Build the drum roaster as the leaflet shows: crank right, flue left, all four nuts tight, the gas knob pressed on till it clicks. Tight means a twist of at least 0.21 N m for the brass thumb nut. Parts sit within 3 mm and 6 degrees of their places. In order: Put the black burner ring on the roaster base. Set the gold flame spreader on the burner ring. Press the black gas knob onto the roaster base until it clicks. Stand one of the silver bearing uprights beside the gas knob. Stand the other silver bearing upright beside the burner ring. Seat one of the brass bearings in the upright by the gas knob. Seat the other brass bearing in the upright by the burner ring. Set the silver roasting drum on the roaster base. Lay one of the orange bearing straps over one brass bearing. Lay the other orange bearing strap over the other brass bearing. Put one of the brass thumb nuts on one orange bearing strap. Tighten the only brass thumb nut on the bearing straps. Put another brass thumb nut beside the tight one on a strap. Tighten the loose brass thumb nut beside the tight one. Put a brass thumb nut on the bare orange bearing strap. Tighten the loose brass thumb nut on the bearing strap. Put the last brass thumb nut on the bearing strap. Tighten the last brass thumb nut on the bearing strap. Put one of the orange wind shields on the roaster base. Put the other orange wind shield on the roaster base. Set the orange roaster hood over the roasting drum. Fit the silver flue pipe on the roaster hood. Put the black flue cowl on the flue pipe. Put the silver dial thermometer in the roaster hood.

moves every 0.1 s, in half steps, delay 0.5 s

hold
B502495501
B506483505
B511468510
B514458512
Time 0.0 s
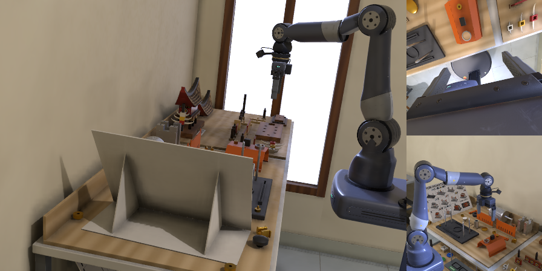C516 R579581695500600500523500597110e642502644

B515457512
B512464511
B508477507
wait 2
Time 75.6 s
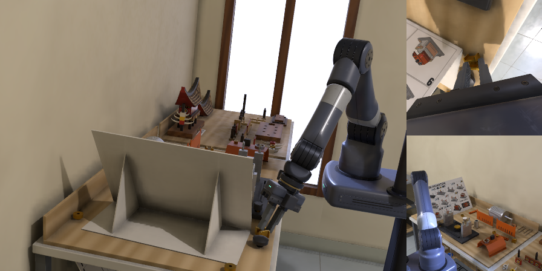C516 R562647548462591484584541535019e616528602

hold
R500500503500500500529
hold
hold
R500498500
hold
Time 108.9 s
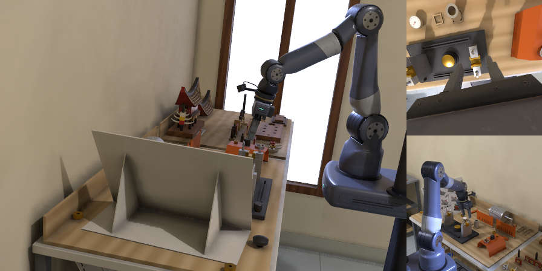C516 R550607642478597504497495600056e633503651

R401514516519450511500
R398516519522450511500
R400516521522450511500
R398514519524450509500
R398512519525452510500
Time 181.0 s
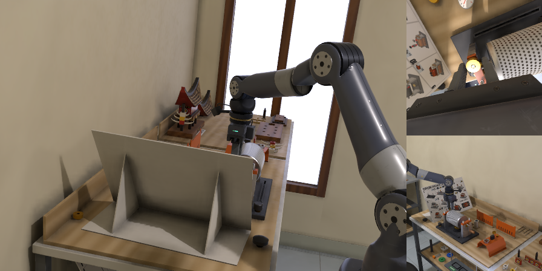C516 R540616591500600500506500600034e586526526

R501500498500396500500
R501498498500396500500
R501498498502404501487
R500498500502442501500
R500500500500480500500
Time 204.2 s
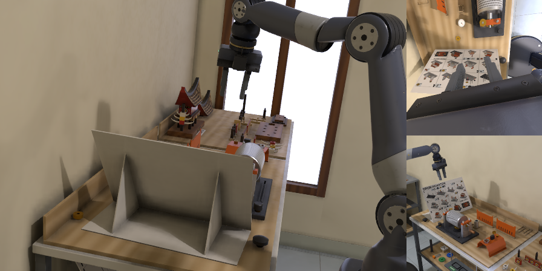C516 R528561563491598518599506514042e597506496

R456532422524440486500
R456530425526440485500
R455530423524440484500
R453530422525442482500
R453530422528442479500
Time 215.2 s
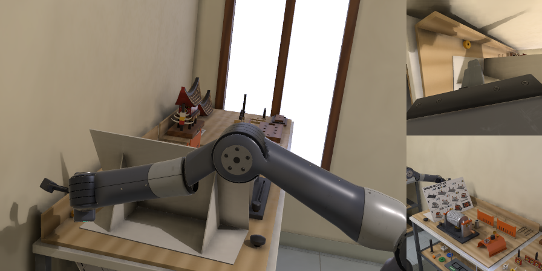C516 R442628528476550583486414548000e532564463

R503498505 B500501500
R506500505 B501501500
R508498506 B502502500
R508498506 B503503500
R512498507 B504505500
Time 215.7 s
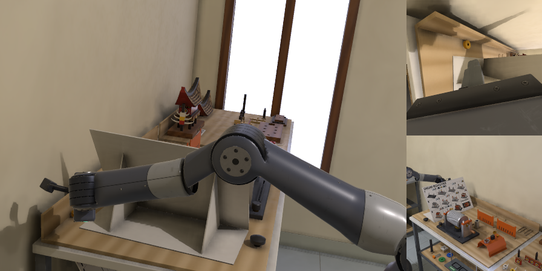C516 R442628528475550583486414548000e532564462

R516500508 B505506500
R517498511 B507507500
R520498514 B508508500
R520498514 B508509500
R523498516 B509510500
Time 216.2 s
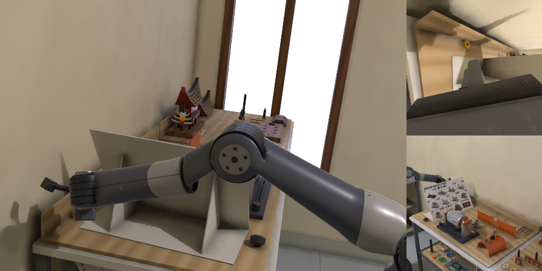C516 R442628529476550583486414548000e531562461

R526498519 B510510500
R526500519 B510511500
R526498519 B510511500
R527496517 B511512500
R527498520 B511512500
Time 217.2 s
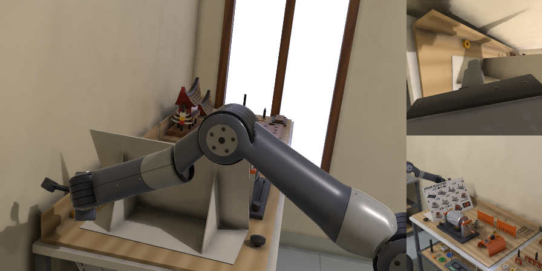C516 R442628529475550583486414548000e525553457

R523498516 B509509500
R521498515 B508509500
R517498511 B507508500
R515498510 B506507500
R515500510 B505505500
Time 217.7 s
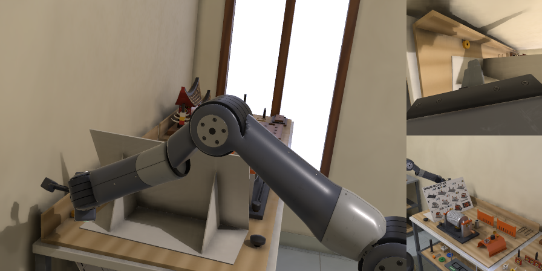C516 R442628529475550583486414548000e521549455

R512500507 B504504500
R509498505 B503503500
hold
hold
hold
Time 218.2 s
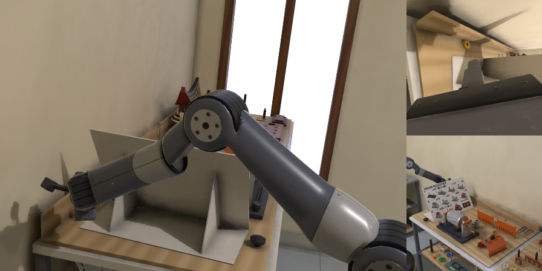C516 R442628529475550583486414548000e519547454

R494510516
R486520533
R481528542
R480526543
R480526543
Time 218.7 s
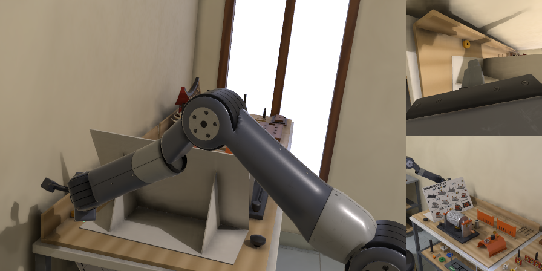C516 R442628529475550583486414548000e518546454

R481526542
R483524536
R489518529
R494514523
R495510522
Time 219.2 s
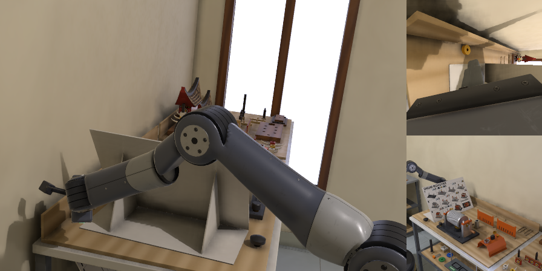C516 R437635540476550583485414548000e515558460

R495510522
R496512520
R496510520
R497510519
R498504512
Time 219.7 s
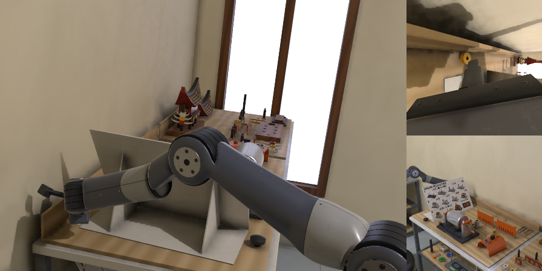C516 R434640548476550583486414548000e513569464

R500500503
hold
hold
R501500498
R500504500
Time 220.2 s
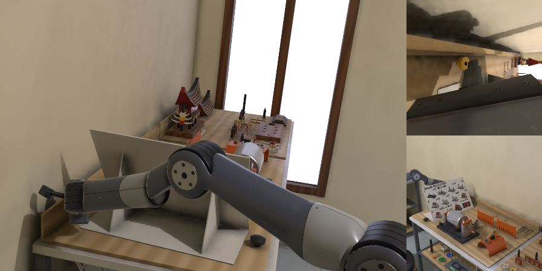C516 R432643553476550583486414548000e513576467

R500506500501500498500
R502508501
R503508500
R503504500
R501498498
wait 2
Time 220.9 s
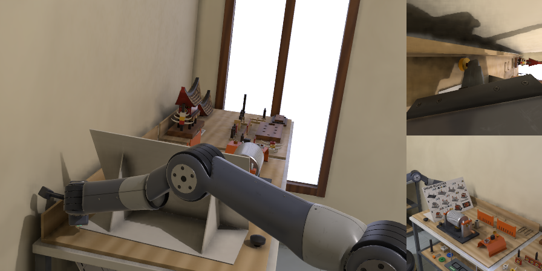C516 R432644553476550583485413548000e513578467

hold
hold
hold
hold
R503500500
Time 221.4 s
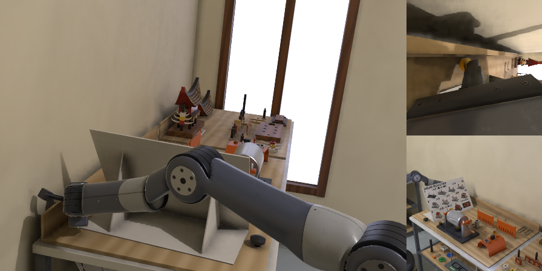C516 R432645553476550583485413548000e513578467

R503500497
R502502494
R503502490
R506502484
R505502481
R504502480
R504502483
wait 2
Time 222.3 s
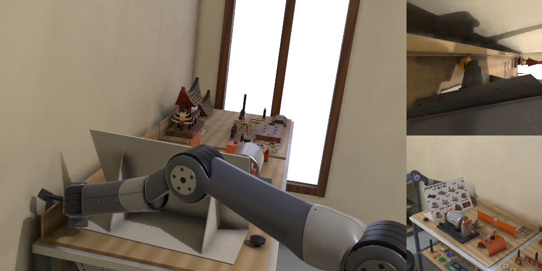C516 R432645552476550583485413547000e512576466

hold
R504502495
R503502490
R503502484
R504502477
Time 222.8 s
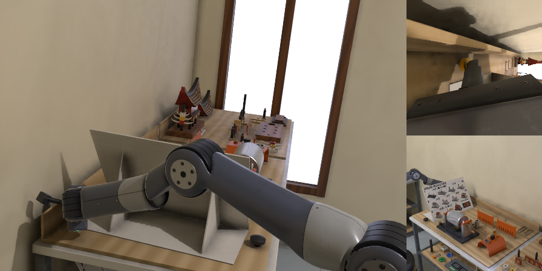C516 R433645548476550583485413547000e512574464

R505502473
R506502468
R504502467
R504502467
R504502467
R504502467
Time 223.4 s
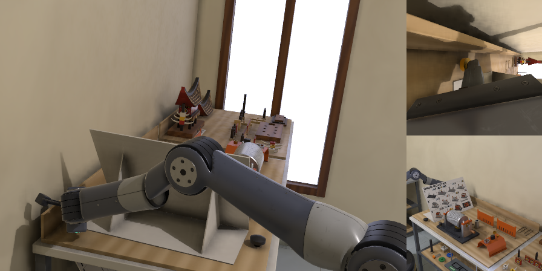C516 R433645544476550583485413547000e512571462

R506502468
R504502470
R503502474
R503502481
R503502487
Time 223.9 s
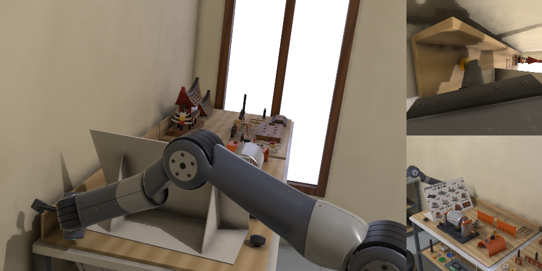C516 R434645536476549583485413547000e511566458

hold
hold
hold
R501474498
R501452498496500502500
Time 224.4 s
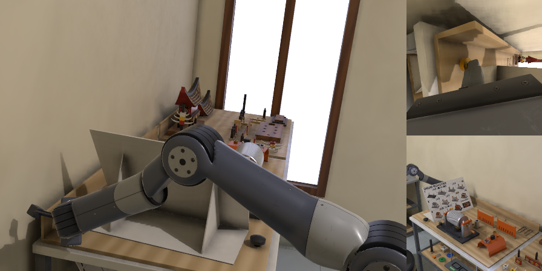C516 R434645530476550583485413547000e511564455

R501444498487504510500
R501456498473508517538
R503476497461510522500
R507494495451514527500
R509502495447518529500
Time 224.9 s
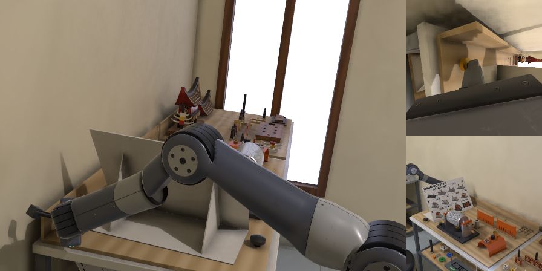C516 R434641529476550583485413548000e512560455

R511504493446520528500
R509506492444522524500
R508508494444524521500
R506510492442524520500
R506512489445524516500
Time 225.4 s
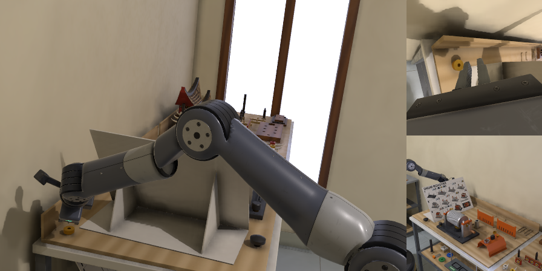C516 R435635528472570566507433574023e518550459

R505516491459518512500
R504518495472512508500
R503512497486506504500
hold
hold
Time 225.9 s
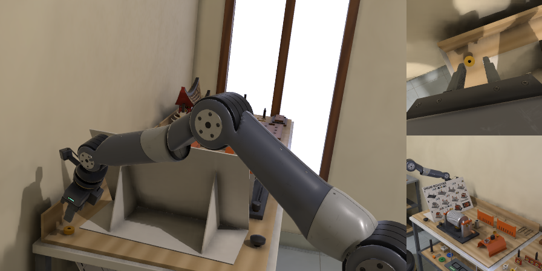C516 R437637526465589531535482592038e523551467

hold
R496510505
R489522507
R488528505500500497500
R489524504
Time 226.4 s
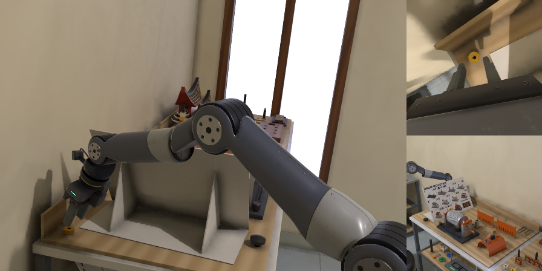C516 R437641525463591517543500590038e523554470

R492524504
R493522502
R496512502
hold
hold
R501498498502500501479
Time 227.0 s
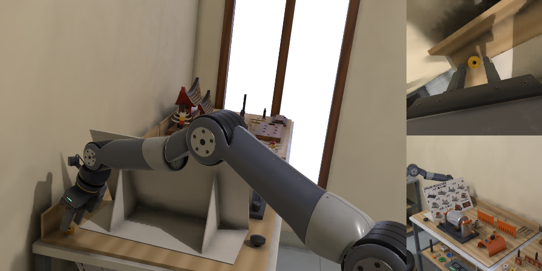C516 R434647526464592517543500590038e520562472

R501498498
hold
hold
hold
hold
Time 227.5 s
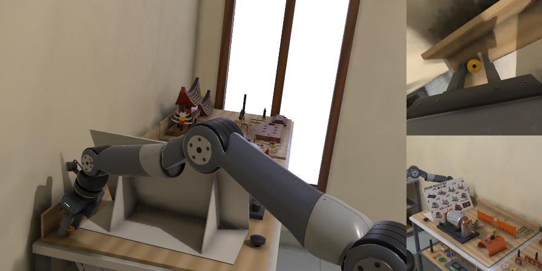C516 R433649527464591517543500590036e520564472

R507472495
R516446487
R536428473
R554426459
R562422453
R564426452498500499500
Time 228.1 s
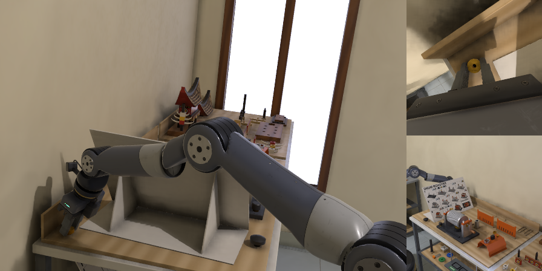C516 R433649527463591518543500590025e520562472

R564426452
R564424452
R564426452
R564428452
R561428452
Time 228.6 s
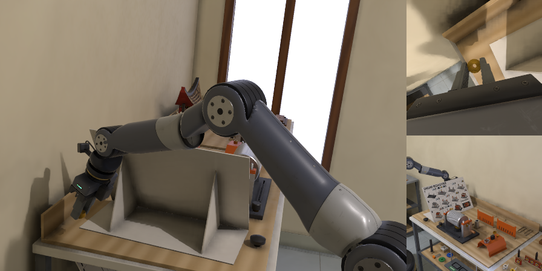C516 R445630518463591518543500590025e532536463

R561428455
R564428454
R567428454
R565424456
R564424457
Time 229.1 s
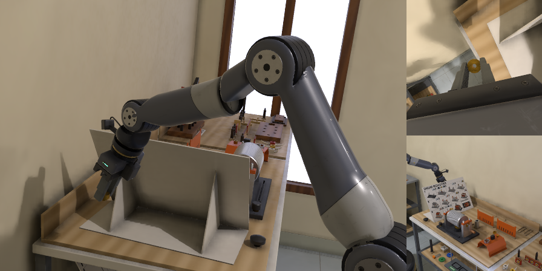C516 R462610504463591518543500590025e549516451

R564422457
R564424457
R564424454
R560432456
R548458464
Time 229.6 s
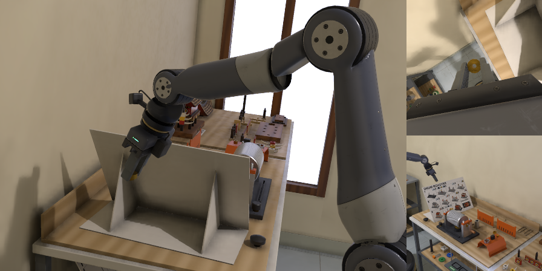C516 R479590492463591518543500590025e570504437

R533486476
R517498488
hold
hold
R499500502
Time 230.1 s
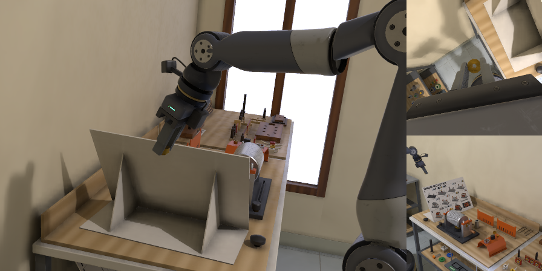C516 R496571480463591518543500590025e589500425

hold
hold
hold
R499500502
hold
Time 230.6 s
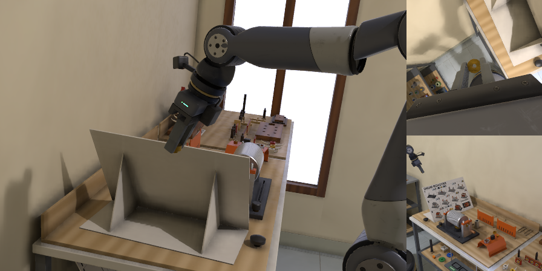C516 R499570477463591518543500590025e591500423

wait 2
B497497500
B490487500
B480475500
B472466500
B468462500
B469463501
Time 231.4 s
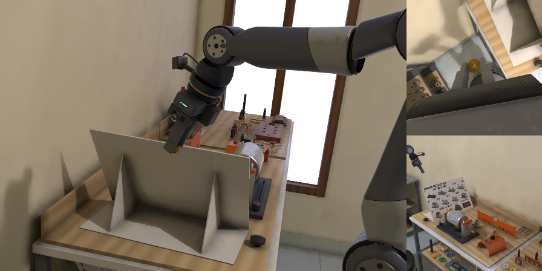C516 R499571478463591518543500590025e592500424

B475469501
B484480500
B494492500
B499495500
B501489500
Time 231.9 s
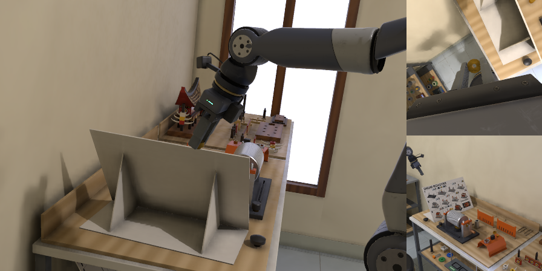C516 R515571491463591518543500590025e609500438

B500481500
B500473500
B499467501
B499461501
B500454501
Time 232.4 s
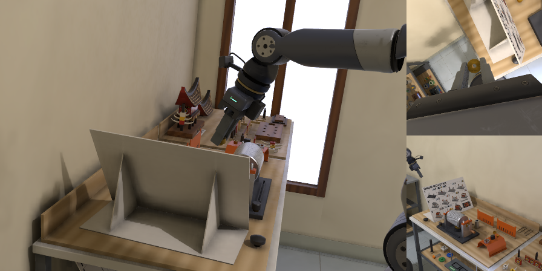C516 R522571498463591518543500590025e614500445

B500449500
B499444501
B499440501
B499436501
B499433501
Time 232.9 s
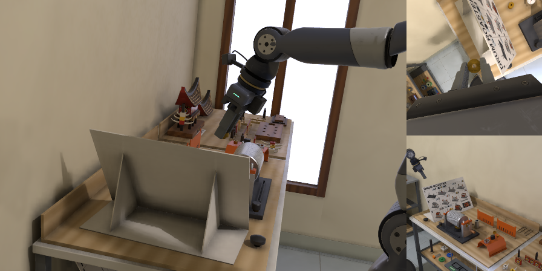C516 R525571515463591518543500590025e618500464

B499430501
B499430501
B499428501
B500429501
B500429501
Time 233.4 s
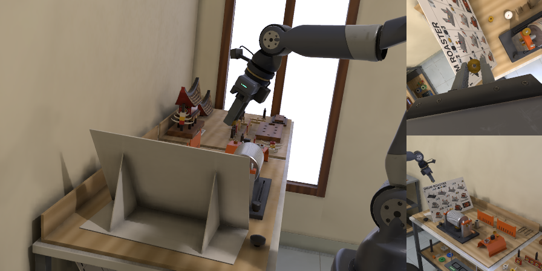C516 R531571547463591518543500590025e624500497

B499432501
B499434501
B499437501
B499441501
B499446501
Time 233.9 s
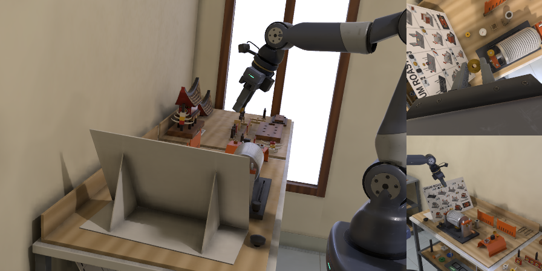C516 R537571585463591517542500591025e631500535

B500451501
B500457501
B499463500
B499468500
B500475500
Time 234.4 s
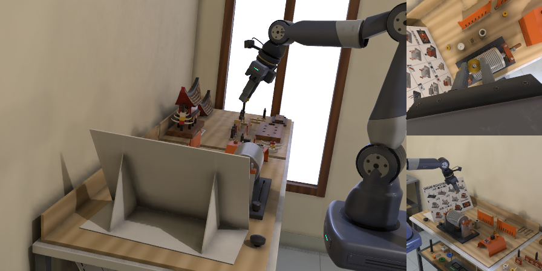C516 R543571619463591517542500591025e637500569

B500483500
B500491500
hold
hold
R500488490500488500500
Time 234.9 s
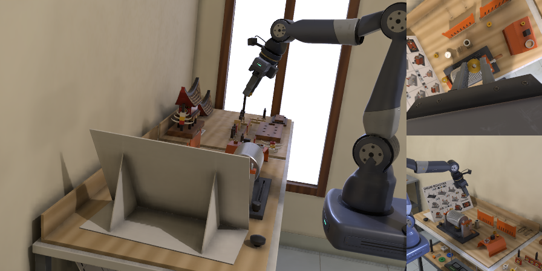C516 R547571639463591517542500591025e640500588

R500480482500474500500
R501496467500456500500
R501518454500438500500
R502532447500432500500
R503536443500432500500
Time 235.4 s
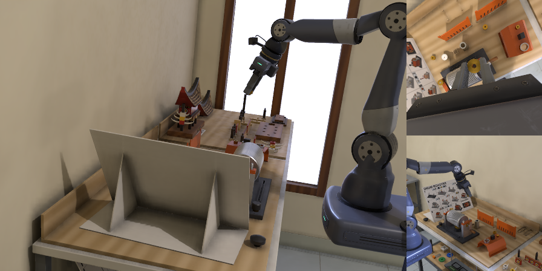C516 R547570642463591517540500591025e641500590

R505540441498432499500
R503540443497430500500
R502538444499430502500
R505536444500432500500
R506538445500432500500
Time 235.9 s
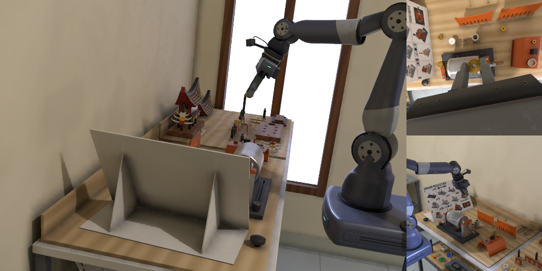C516 R547573631460591497491499600025e641500589

R509538448500432500500
R508536450500432500500
R507536448500432500500
R507538451500432500500
R508540450500432500500
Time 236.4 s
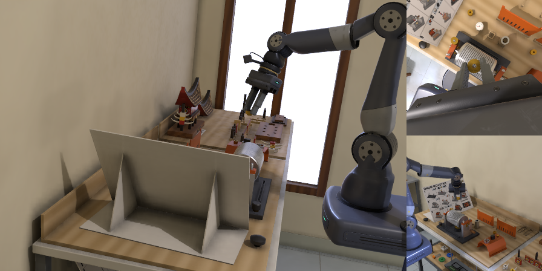C516 R548584615470591472432500573025e634500593

R510538451500432500500
R511538452500432500500
R509538455499432502500
R506538458499436502500
R506540471500450500500
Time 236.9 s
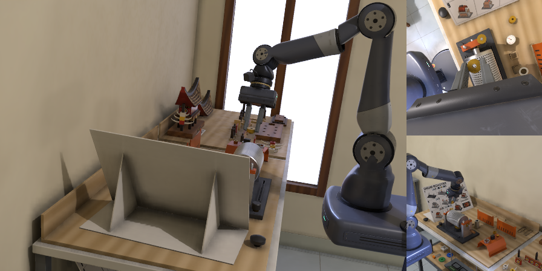C516 R550595601493592460401500517025e623502596

R506538484500468500500
R504524493500484500500
hold
R502498501500500500500
hold
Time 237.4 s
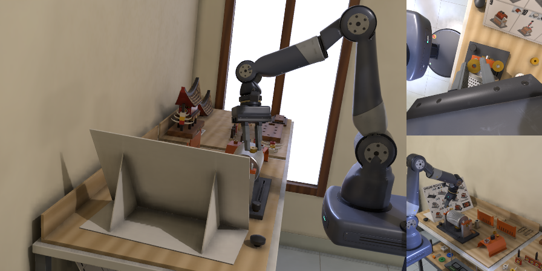C516 R552606588518591464410500456025e610506596

hold
R503500505
R504502508
hold
hold
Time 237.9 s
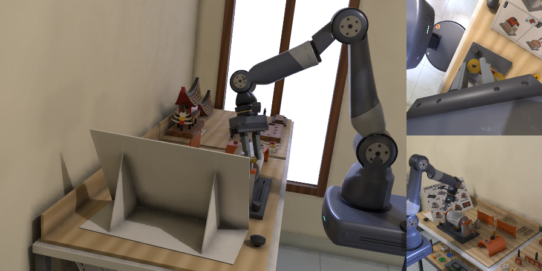C516 R552610587522591466416500446025e608507595

R502500501
R502504501
R502504501
R502504501
hold
R502504501
R502508501
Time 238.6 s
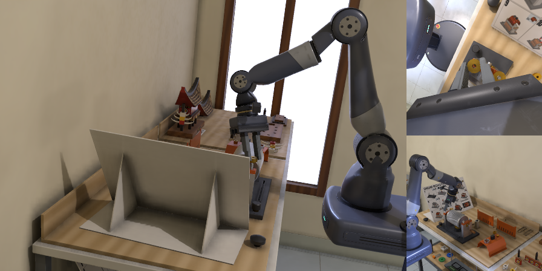C516 R553611588522591466416500446025e607507596

R502498501
hold
hold
hold
hold
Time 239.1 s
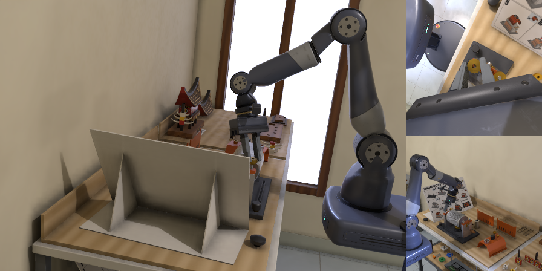C516 R553612587522591466416500446025e606507596

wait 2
R502498504
hold
R502500504
R502500507
R501500506
R499500502
R500500500
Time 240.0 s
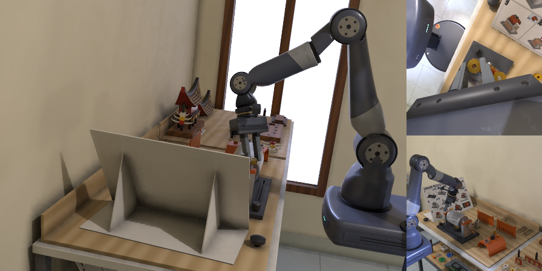C516 R553612587522591466416500446025e607507596

R504500501
R506500502
R506500505
R502500507
R501500506
R499500504
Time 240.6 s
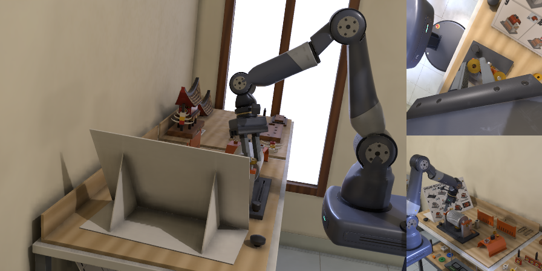C516 R553612588522591466416500446025e607507596

R500502500
R502502501
R503500503
R502504504
R502508504
